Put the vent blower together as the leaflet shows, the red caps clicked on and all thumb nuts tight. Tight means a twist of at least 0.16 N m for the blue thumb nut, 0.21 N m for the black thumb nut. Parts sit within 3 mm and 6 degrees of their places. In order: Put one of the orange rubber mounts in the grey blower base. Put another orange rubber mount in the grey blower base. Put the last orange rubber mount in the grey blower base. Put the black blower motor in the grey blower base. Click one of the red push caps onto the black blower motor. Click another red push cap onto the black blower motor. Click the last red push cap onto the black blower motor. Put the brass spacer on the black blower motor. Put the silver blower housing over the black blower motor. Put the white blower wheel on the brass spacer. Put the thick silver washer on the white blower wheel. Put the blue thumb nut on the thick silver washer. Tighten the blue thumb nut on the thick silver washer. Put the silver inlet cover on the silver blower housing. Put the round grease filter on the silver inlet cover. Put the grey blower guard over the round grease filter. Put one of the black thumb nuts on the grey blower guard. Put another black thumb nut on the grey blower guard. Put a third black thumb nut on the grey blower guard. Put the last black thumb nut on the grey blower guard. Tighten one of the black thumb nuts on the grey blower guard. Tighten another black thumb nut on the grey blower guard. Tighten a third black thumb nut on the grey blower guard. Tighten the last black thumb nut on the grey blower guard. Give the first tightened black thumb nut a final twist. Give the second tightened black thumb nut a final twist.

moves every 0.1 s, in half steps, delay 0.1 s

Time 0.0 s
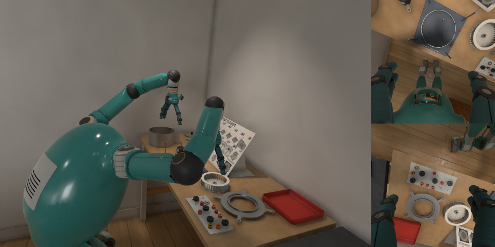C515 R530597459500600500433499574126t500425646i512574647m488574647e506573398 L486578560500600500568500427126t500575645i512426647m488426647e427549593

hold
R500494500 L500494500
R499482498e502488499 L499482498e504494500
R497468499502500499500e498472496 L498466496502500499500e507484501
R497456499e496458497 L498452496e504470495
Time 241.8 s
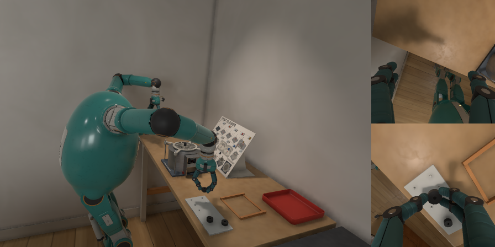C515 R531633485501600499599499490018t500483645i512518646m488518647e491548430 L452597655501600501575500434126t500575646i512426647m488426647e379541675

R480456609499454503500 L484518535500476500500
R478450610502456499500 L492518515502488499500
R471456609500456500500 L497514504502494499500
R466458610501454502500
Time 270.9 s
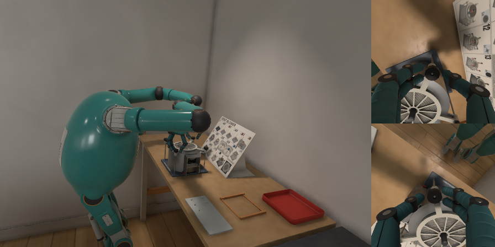C515 R498616542500600499406500533033t500475645i512524646m488525647e518556470 L523615603501600501599499516033t500525645i512475647m488475647e461556644

R499500503500384500500 L499500503498384501500e498486501
R499500503499384498500 L498500501497384499500
R499500503499384498500 L498500501500384500500
R499500503500384500500e501502502 L498500501498384501500
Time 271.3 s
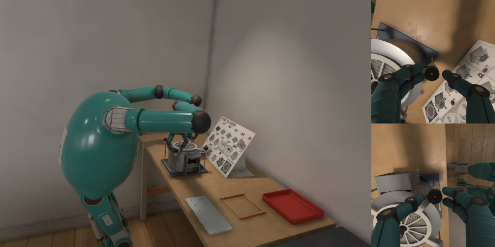C515 R498616542500600499414500449033t500475645i512524646m488525647e518558471 L523615604501600501551499586033t500525645i512475647m488475647e461553645

R498500501500384500500 L498500501498384501500
R498500501500394500500t500504500i500497500m500496500 L498500501500394500500t500497501i500504500m500505500
R498500501500432500500i500496500m500495500 L497500499500432500500t500496501i500505500m500506500
Rt500504500m500495500 Lt500495500i500505500m500506500
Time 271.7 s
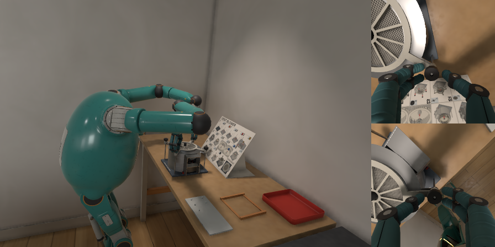C515 R498616543500600499470499405027t500477645i512522646m488522647e519559471 L523615604500600501481499598028t500523646i512478647m488478647e461552645

Rt500504500i500496500m500495500 L500500500t500494500i500505500m500506500
Rt500504500i500496500m500495500 L500500500500500500500t500494500i500505500m500503500
Rt500504501m500500499 Lt500495500i500505500m500501499
Rt500499500i500501500m500499499 Lt500494498i500504499m500506498
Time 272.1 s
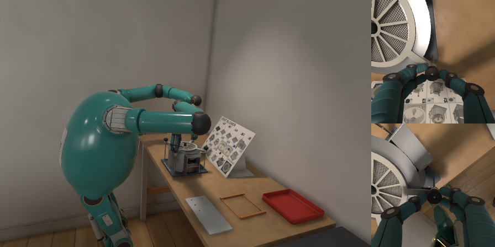C515 R498616543500600499471499404022t500481646i512520646m488520646e519559471 L523615604500600501479499598020t500518646i512482647m488481647e461552645

Rt500509496i500493498m500491497 Lt500484493i500511496m500515495
Rt500519491i500486495m500483494 Lt500480490i500515493m500518493
Ri500485495 Li500515494
R500500500500508500500m500484495 L500500500500508500500t500480491i500515494m500518493
R502500499500548500500 L501498502500548500500
R502500499500592500500 L503498501500592500500m500517494
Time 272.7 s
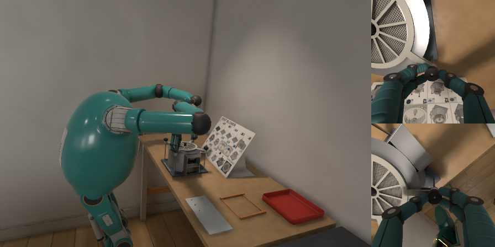C515 R498616542500600499457499410018t500483645i512518646m488518646e519559471 L523616604500600501494499600018t500517645i512483646m488482647e461552645

R502500499500612500500e498488496 L503500501502612499500
R502500499500614500500t500518492i500486495m500483494 L502500499502616499500t500479491i500516494m500518494
R502500499500616500500t500521490i500484494m500481493 L502500499502616499500t500477489i500518493m500521492
R502500499500616500500t500523489i500482493m500480492 L504500498502616499500t500474487i500520492m500522491
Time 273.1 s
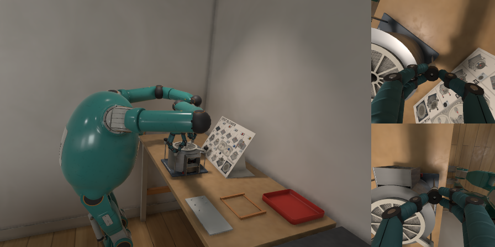C515 R498617542500600499403500474017t500483644i512518646m488518646e518557471 L523616604501600501572499569017t500517645i512483646m488483647e461554645

R502500499502616499500t500524488i500481492m500479491 L501500497502618499500t500473486i500521491m500523490
R502500499502616499500e498488496 L501500497503616501500
R500500500500616500500 L501500497503616501500
R500500500500616500500 L501498497500616500500
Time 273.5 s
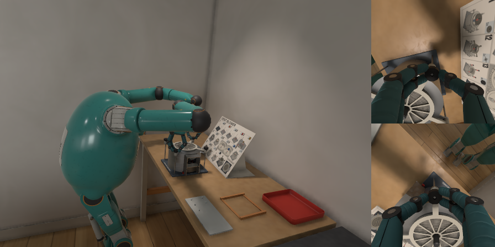C515 R498617541500600499418501558017t500483644i512518646m488518646e518556470 L523616604500600501599500488017t500517645i512484646m488483647e461556645

R500500500500616500500 L498498496500618500500
R500500500500616500500e497488499 L498500496502618499500
R500500500500616500500 L498500496502616499500
R501500502500616500500 L496498497500616500500
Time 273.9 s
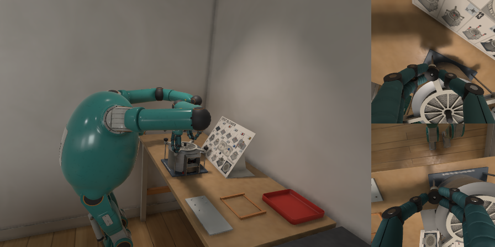C515 R497617541500600499492501600017t500483644i512517646m488518646e518554470 L523616603501600501554500416017t500517645i512483646m488483647e461557645

R501500502502616499500 L497500499500616500500
R501500502502616499500 L497500499502616499500
R501500502500616500500e499488503 L497498499502616499500
R501500502500618500500 L497500499501618502500
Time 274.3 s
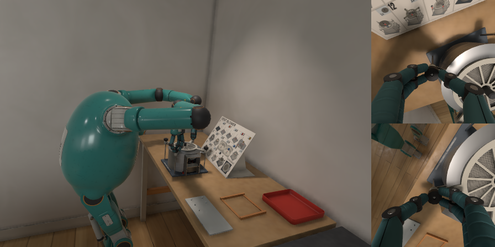C515 R497617541500600499572501570017t500483644i512517646m488517646e517552470 L523616603501600501470501405017t500517645i512483646m488483647e461558645

R501500502500616500500 L496500502501618502500
R501500502500616500500 L496498502502616499500
R502500504500618500500 L496498502502616499500
R502500504500616500500e498484501 L499500503501616502500
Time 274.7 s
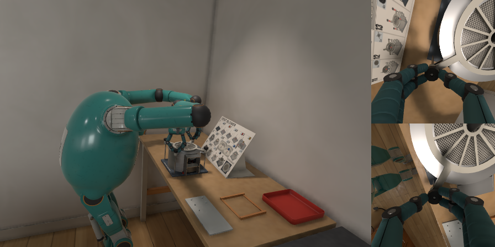C515 R497617542500600499600500500017t500483644i512517646m488518646e517551471 L522616603501600501412501453017t500517645i512483646m488483647e461559645

R503500501500614500500 L499500503501616502500
R503500501500608500500t500519492i500486495m500484495 L499498503502608499500t500479491i500516494m500517494
R503500501500568500500t500507498i500495499m500495499 L499498503502568499500t500493497i500506498m500506498
R502500499500524500500t500499500i500501500m500501500 L501500502500524500500t500501500i500499500m500499500
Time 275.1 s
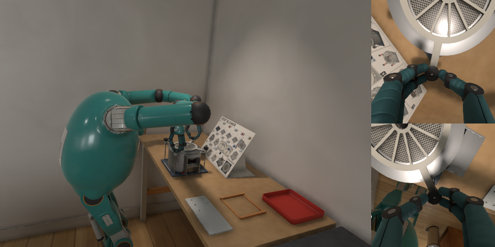C515 R497617542500600499567499426018t500483645i512517646m488518647e517549472 L522616604501600501406500534018t500517645i512483647m488482647e461560646

Rt500498500i500502500m500502500 Lt500502500i500498500m500498500
Rt500498499i500503499m500503499 L500500500t500503500i500497500m500497500
Rt500497500i500504500m500504500 Lt500504500i500496500m500496500
Rt500495500i500505500m500504500 Lt500506500i500495500m500495500
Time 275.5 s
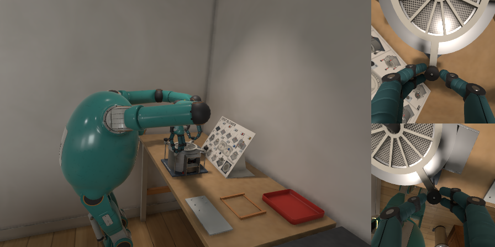C515 R497617542500600499566499425024t500479645i512520646m488521646e517549471 L522616604501600501407500536025t500521645i512479647m488479647e461560646

Ri500503501 Lt500504500
Ri500502501 Lm500498499
hold
Ri500501500
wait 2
R498500501500452500500 L500500500500452500500
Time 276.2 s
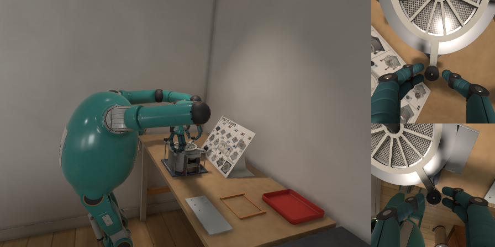C515 R497617542500600499566499425032t500475645i512524646m488524646e517549471 L522616604501600501407500536033t500525645i512475647m488475646e461560646

R497500499500402500500 L499500498498402501500e499490498
R499500498500386500500 L499500498498386501500
R501500497500384500500 L501498497500384500500
R501500497500386500500 L501500497500386500500
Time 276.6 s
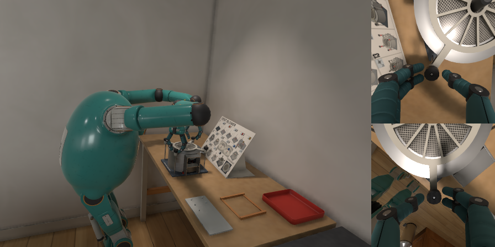C515 R497617542500600499599500484032t500475645i512525646m488524646e517551471 L522616603500600501405501468033t500525645i512475647m488475646e461559645

R502500499500384500500e501502497 L502498499497386499500
R502500499500384500500 L502500499497384499500
R500500500500384500500 L502500499500384500500
R501500497500386500500 L502498499500386500500
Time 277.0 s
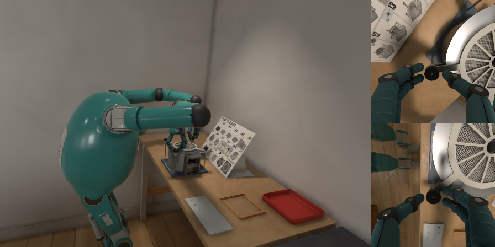C515 R497617542500600499582501557032t500475645i512525646m488524646e517552471 L523616603501600500454501411033t500525645i512475647m488475646e461558645

R501500497500384500500 L502500499498384501500
R502500499500384500500e501504497 L503502501497384499500
R503500501500384500500 L503500501499384498500
R503500501499384498500 L501500502500384500500
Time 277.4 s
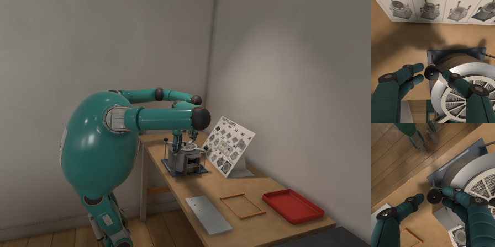C515 R497617541500600499509501600032t500475645i512525646m488524646e518554470 L523616603501600501538500408033t500525645i512475647m488475646e461558645

R503500501502384499500 L501500502498384501500e501488497
R503500501500384500500 L501500502498384501500
R503500501499384498500e501502502 L501498502500384500500
R501500502499384498500 L501500502500384500500
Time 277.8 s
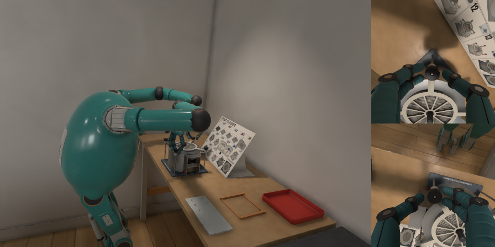C515 R498617542500600499422501562032t500475645i512525646m488524646e518556470 L523616603500600501598500481033t500525645i512475647m488475646e461555644

R499500503500384500500 L501500502497384499500
R499500503500384500500 L499500503497384499500
R501500502500386500500 L497500504498386501500
R501500502499384498500e500502504 L498500501500384500500
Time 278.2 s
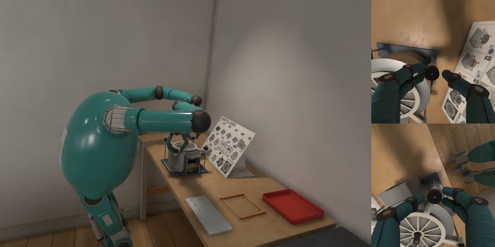C515 R498617542500600499400500490032t500475645i512525646m488524646e518557470 L523616604501600500584499555033t500525645i512475647m488475646e461555645

R499500503499384498500 L498500501500384500500
R499500503500384500500 L497500499498384501500
R498500501500392500500t500503500i500496500m500496500 L498502501498392501500t500496500i500505500m500504500
R498500501500434500500t500504500m500495500 L500500500500434500500t500495500i500506500
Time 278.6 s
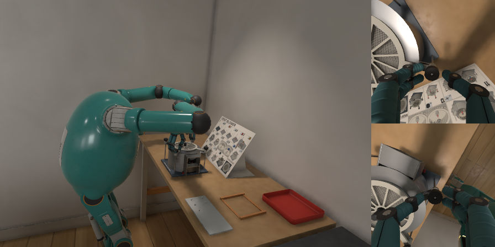C515 R498617542500600499453499412032t500475645i512524646m488524646e518559471 L523616604500600501501499600033t500525645i512476647m488475646e461553645

R498500501500478500500i500495500 L500498500500478500500t500495500m500504500
R500500500t500504500i500495500m500499500 Lt500495500i500506500m500504500
Rt500504500i500496500m500501500 L500500500t500495500i500506500m500504500
Ri500501500 Lt500499500i500501499m500504500
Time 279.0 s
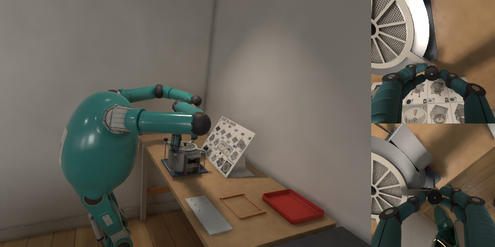C515 R498617543500600499471499404024t500479645i512520647m488521647e518560471 L523616604500600501482499598022t500520646i512481647m488480646e461553644

Rt500504501i500501500 Lt500495498i500505498m500503499
Rt500506498i500493498m500493498 Lt500484493i500513495m500510496
Rt500511495i500488496m500489496 Lt500476488i500520492m500517493
Rt500515493i500485495m500486496 Lt500481492i500517494m500514495
R500500500500508500500t500517492i500485495m500486495 L500500500500508500500
R500500500500548500500m500486495e500490500 L500500500500548500500i500516494
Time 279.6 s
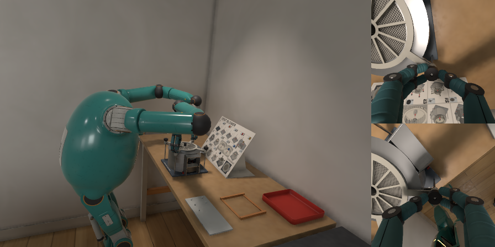C515 R498617543500600499470499404018t500483645i512518646m488519646e518560471 L523616604500600501482499598018t500517645i512483647m488482646e461553645

R502500499500592500500t500518492i500485495m500485495 L502500499500592500500
R502498499500612500500t500519491i500484494 L502500499502612499500
R502498499500616500500m500484495 L502500499502616499500t500480491i500517493m500514495
R502500499500616500500t500521490i500482493m500482494 L502500499502616499500t500478490i500519493m500516494
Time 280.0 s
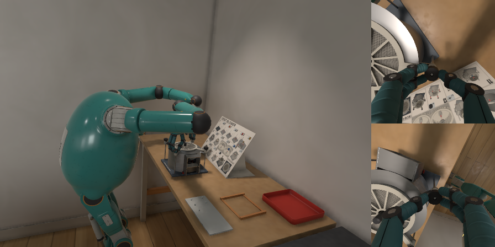C515 R498617542500600499423499436018t500484645i512518646m488519646e518558471 L523616604501600501538499592018t500517645i512483647m488482646e461554645

R500500500500616500500t500524488i500480492m500480493e498488496 L501500497502616499500t500475488i500521491m500518493
R500500500502616499500i500479491m500480492 L501500497501616502500t500474487i500522491m500519492
R500500500502616499500 L501500497501616502500
R500500500500616500500 L501500497502616499500
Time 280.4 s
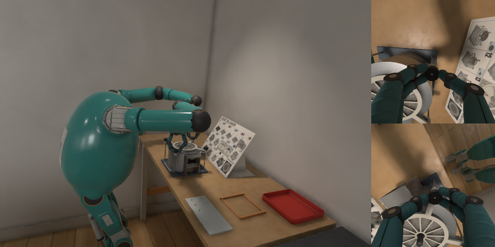C515 R498617542500600499402501518017t500484644i512518646m488519646e518556470 L523616604500600501596500529017t500517645i512483646m488483646e461556644

R500500500500616500500 L499500498502616499500
R501500502502618499500e499488498 L499500498500616500500
R501500502502616499500 L499500498500614500500
R501498502500616500500 L499498498502616499500
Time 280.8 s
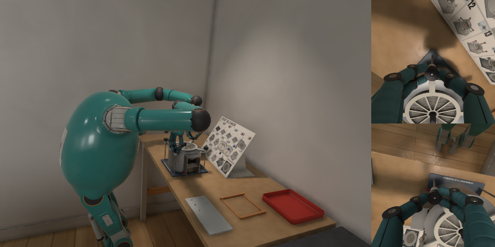C515 R498617541500600499451501587017t500484644i512517646m488518646e518555470 L523616603500600501584500445017t500517645i512483646m488483646e461557644

R501498502501618502500 L497500499502616499500e498496501
R501500502502618499500 L497500499500616500500
R501500502500616500500 L497500499500616500500
R502500504500616500500e499488503 L497500499500616500500
